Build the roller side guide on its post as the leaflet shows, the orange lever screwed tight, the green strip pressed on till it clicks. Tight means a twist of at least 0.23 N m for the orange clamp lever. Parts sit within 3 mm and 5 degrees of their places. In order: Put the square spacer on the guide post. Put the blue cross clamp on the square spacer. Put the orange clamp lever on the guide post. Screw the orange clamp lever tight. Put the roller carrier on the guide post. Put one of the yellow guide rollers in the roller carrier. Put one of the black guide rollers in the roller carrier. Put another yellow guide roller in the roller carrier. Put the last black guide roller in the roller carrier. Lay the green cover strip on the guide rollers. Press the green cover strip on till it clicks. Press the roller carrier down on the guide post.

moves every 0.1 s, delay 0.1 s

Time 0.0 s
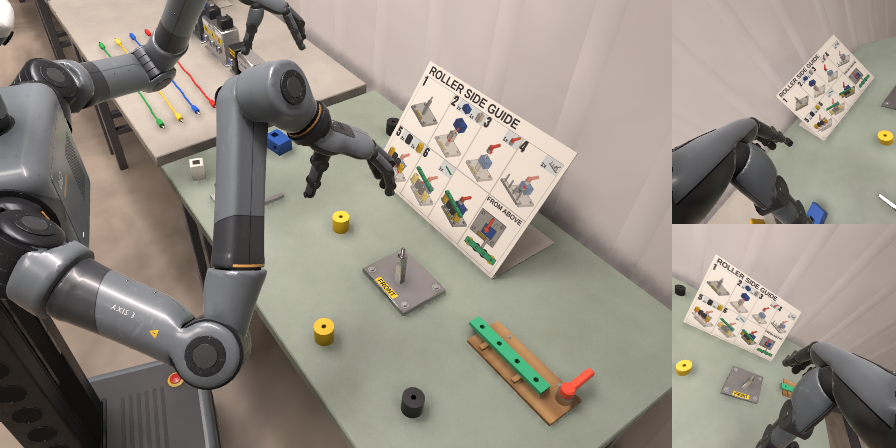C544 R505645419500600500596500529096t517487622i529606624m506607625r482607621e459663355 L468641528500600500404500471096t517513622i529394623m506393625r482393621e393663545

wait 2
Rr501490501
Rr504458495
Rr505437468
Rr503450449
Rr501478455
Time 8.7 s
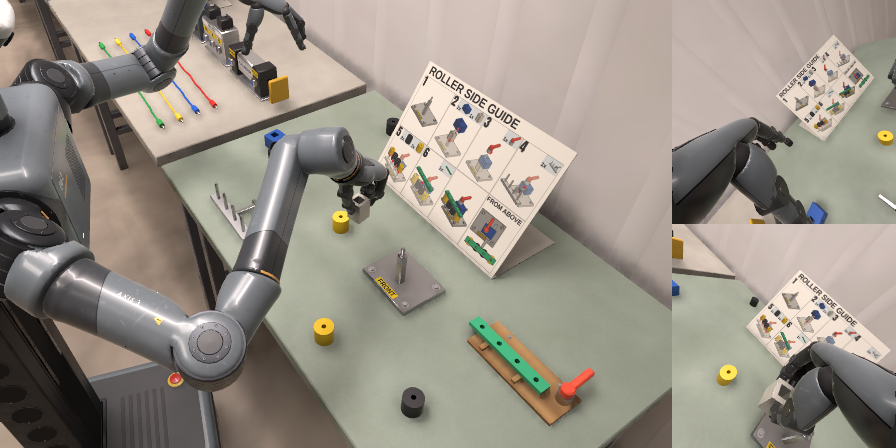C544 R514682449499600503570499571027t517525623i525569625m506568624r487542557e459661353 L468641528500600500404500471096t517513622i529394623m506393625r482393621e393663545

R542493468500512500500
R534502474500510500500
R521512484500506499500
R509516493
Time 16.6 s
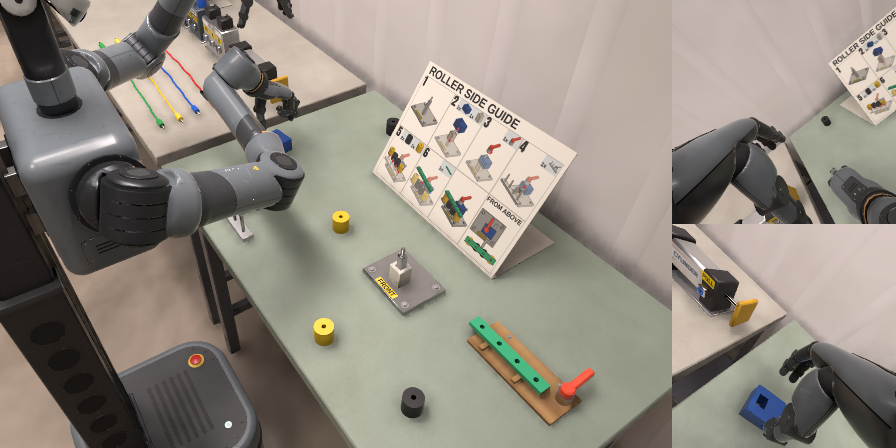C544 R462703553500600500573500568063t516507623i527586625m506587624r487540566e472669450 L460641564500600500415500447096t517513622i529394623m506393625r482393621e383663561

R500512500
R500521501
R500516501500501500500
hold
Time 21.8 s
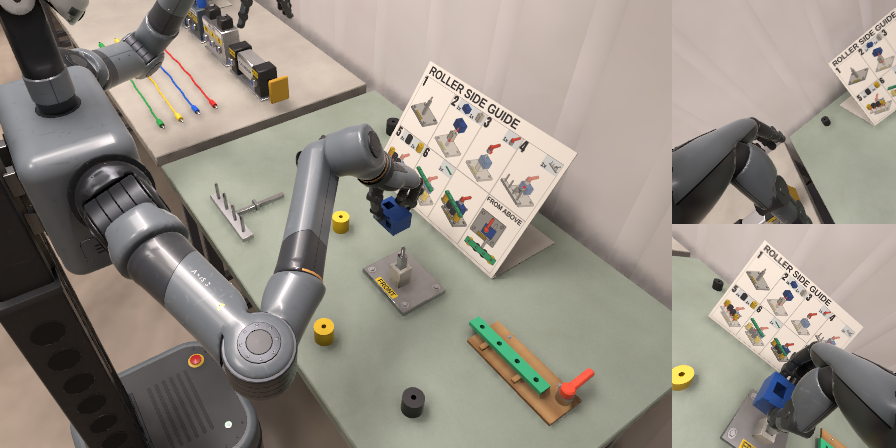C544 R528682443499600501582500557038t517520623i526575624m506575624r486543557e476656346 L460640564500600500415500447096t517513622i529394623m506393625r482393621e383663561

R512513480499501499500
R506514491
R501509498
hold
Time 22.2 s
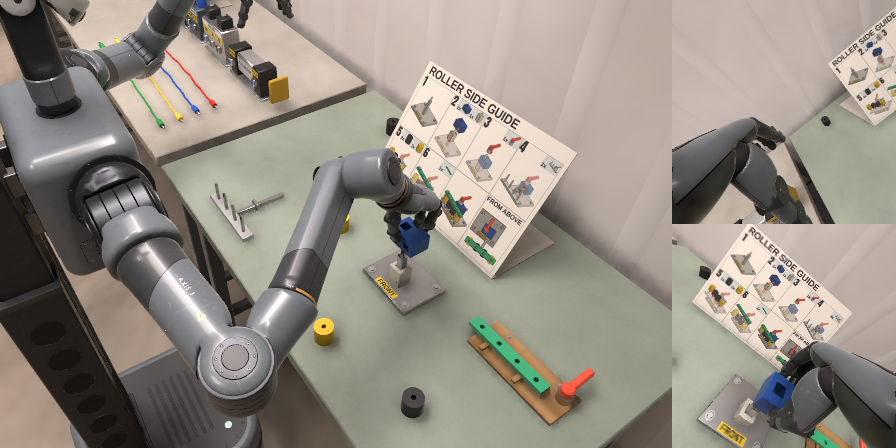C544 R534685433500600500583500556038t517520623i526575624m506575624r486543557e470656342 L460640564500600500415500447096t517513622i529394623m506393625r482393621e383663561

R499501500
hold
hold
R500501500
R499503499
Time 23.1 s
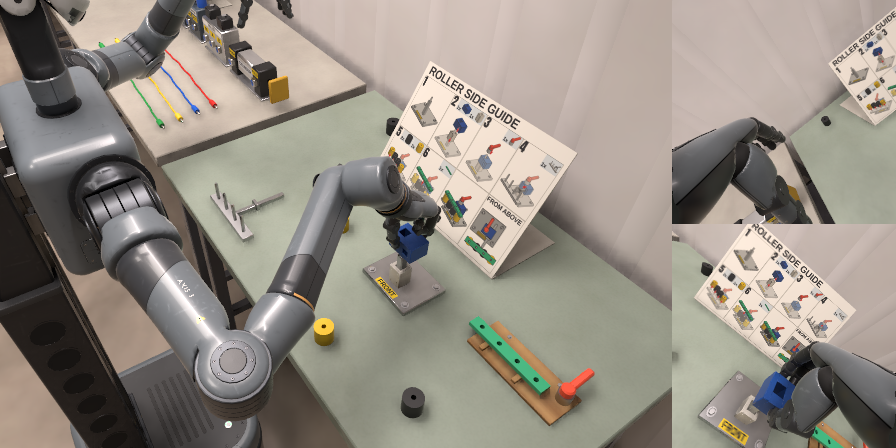C544 R534688433500600500583500556038t517520623i526575624m506575624r486543557e469657341 L460640564500600500415500447096t517513622i529394623m506393625r482393621e383663561

R500507500
R500507501
R500513501
R499520501
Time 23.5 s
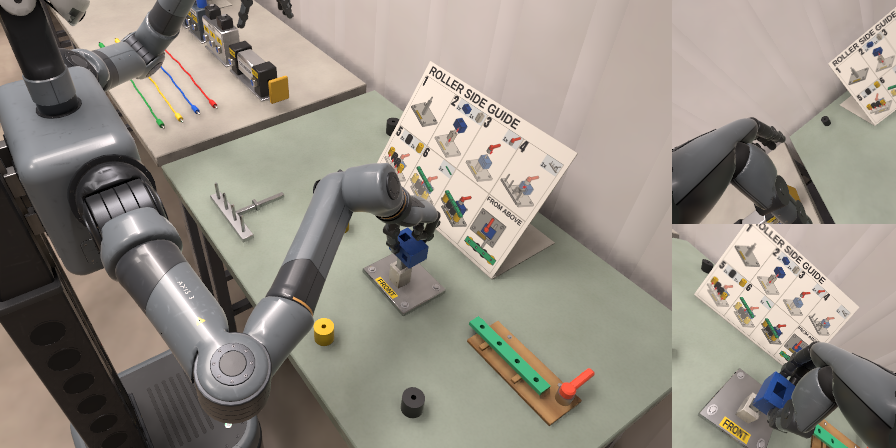C544 R534691433500600500583500556038t517520623i526575624m506575624r486543557e469658341 L460640564500600500415500447096t517513622i529394623m506393625r482393621e383663561

R499522500
R500519500
R500513500
R500507500
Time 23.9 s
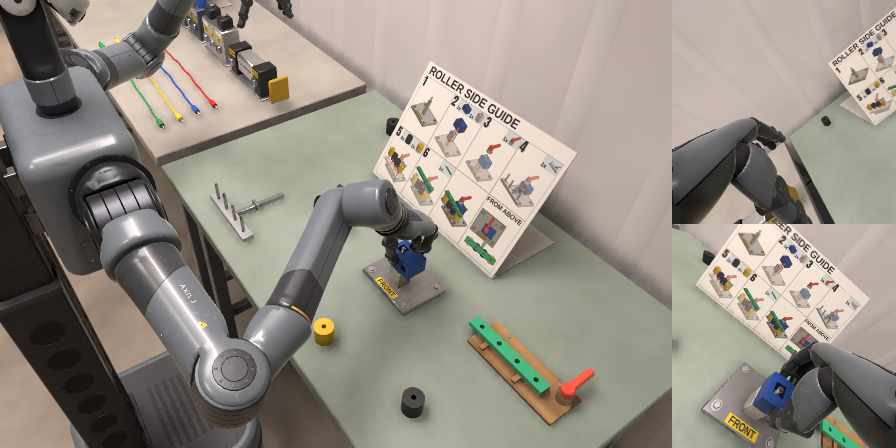C544 R534700433500600500583500556038t517520623i526575624m506575624r486543557e467662341 L460640564500600500415500447096t517513622i529394623m506393625r482393621e383663561

R499504500
hold
hold
hold
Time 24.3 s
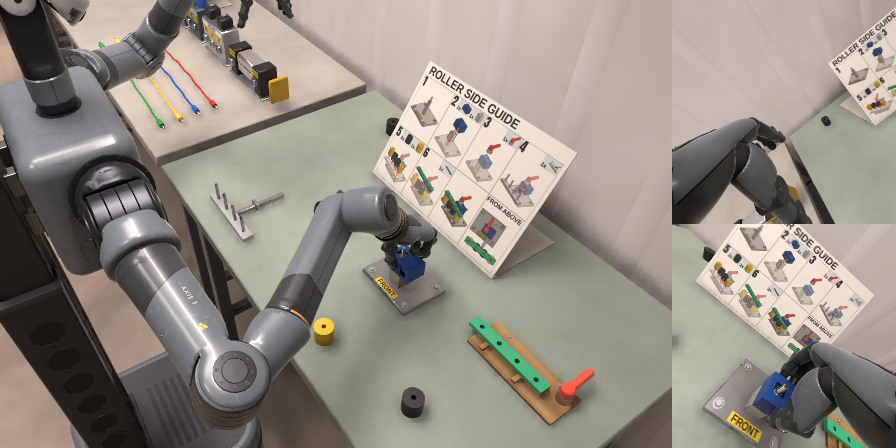C544 R534702433500600500583500556038t517520623i526575624m506575624r486543557e467663341 L460640564500600500415500447096t517513622i529394623m506393625r482393621e383663561

hold
hold
R500498499
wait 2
Rt501519496
hold
R499500500t501515497i500493499m500493498
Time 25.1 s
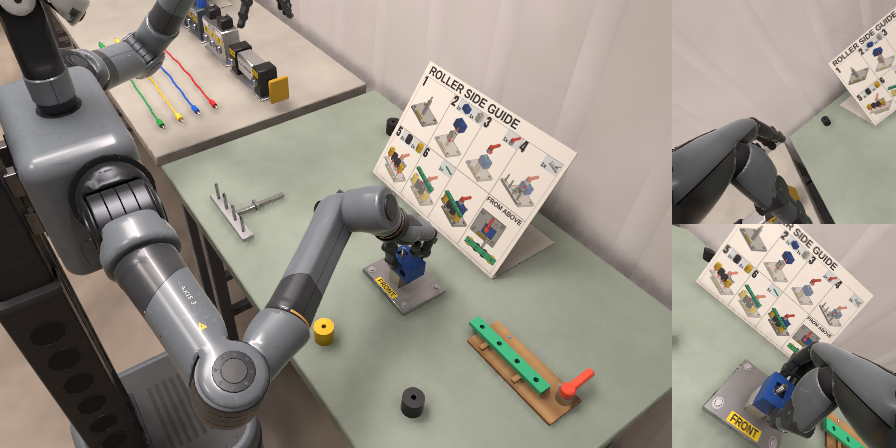C544 R534702432500600500583500556038t517520623i526575624m506575624r486543557e467662341 L460640564500600500415500447096t517513622i529394623m506393625r482393621e383663561

R500501500t500505500i500498500m500498500
Rt500499500i500501500m500501500
Rt500499500i500501500m500501500
R500499500t501499500i500502500m500502500
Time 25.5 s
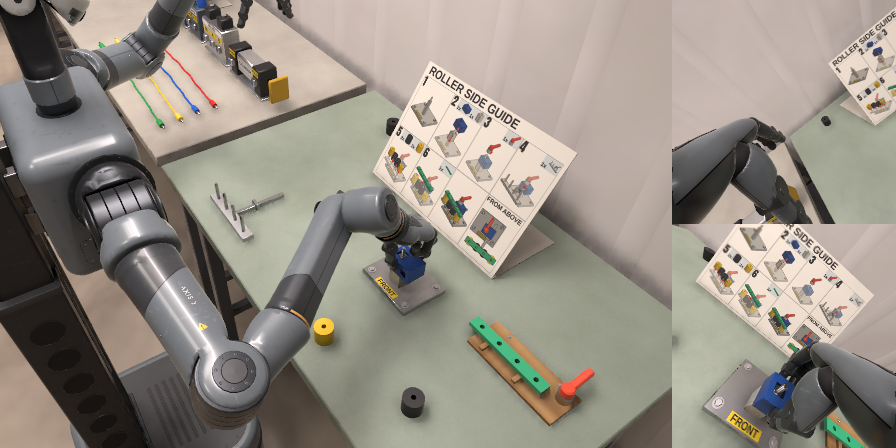C544 R534702432500600500583500556042t517518624i526576625m506576625r486543557e467662341 L460640564500600500415500447096t517513622i529394623m506393625r482393621e383663561

R500494499t501498500i500502500m500502500
R500487499t500494500i501505500m500505500r500499501
R501474497500501501500t500489500i501510500m500510500r500499505
R505464495500503500500t500490500i501509500r500497507
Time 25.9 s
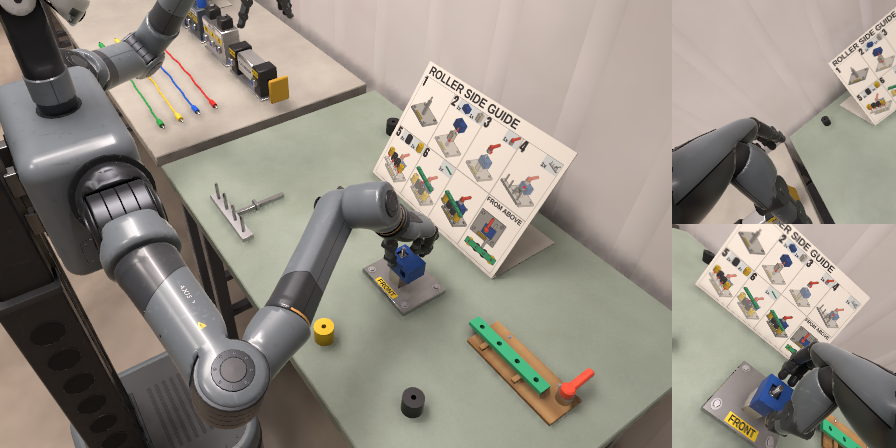C544 R534698432500600500583500556050t517514624i527580625m506581625r487542557e467661341 L460640564500600500415500447096t517513622i529394623m506393625r482393621e383663561

R513474488500510500500r500498507
R520492480500516500500t499500500i500499500m500499500r500499505
R525501475500519500500t500502500i500498500m500498500 L500500500
R526504474499519500500
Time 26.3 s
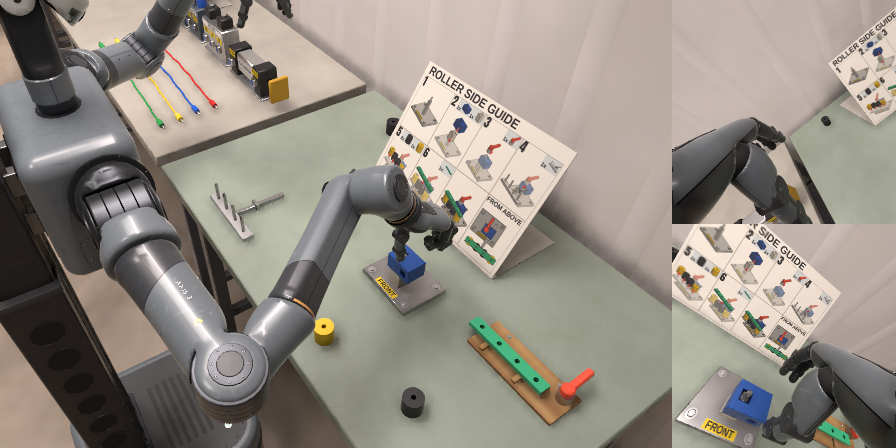C544 R541690426500600500591500541063t517507624i527586625m506586625r487540565e468658341 L460640564500600500415500447096t517513622i529394623m506393625r482393621e383663561

R526505475499519500500r500500501
R526505476500519500500t500502500i500498500m500498500e504498503
R526505475500519500500t500504500
R527504473500519499500t500502500
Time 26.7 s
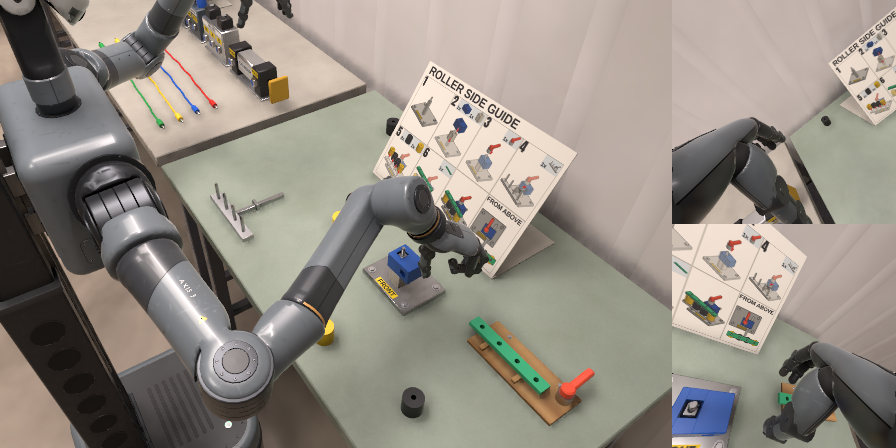C544 R552692415499600500599501513059t517509624i527584625m506585625r487540567e470658342 L460640564500600500415500447096t517513622i529394623m506393625r482393621e383663561

R526504473500519499500t500505500i500497500m500497500
R525503474500519499500t500502500
R525504474499519500500t500504500
R526504474499519500500t500499500
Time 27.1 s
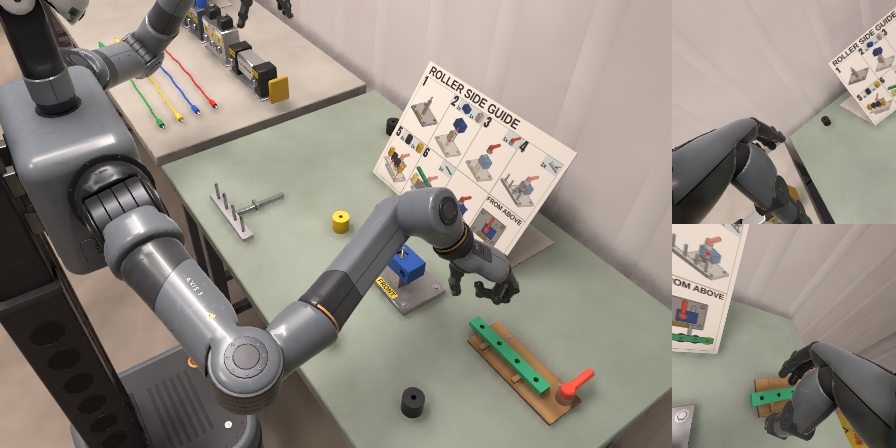C544 R564694403500600501599500485052t517513624i527581625m506582625r487540567e472659344 L460640564500600500415500447096t517513622i529394623m506393625r482393621e383663561

R526505474500519499500t500499500
R526506474500519499500t500501500i500497500m500497500
R526505474499518500500t500505500i500498500
R527504474499518500500t500502500i500498500
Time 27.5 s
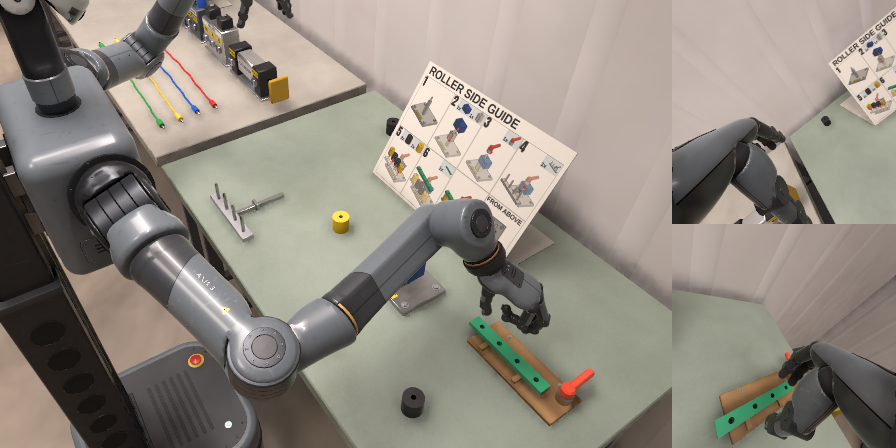C544 R575696391500600500590500457050t517514624i527580625m506580625r487540567e477661349 L460640564500600500415500447096t517513622i529394623m506393625r482393621e383663561

R527504474500519499500t500505499i500497500m500497499
R526504474500519499500t500501500m500498500
R526505474500519499500t500502500i500499500m500498500
R526505474499519499500t500508499i500496499m500495499r500500498
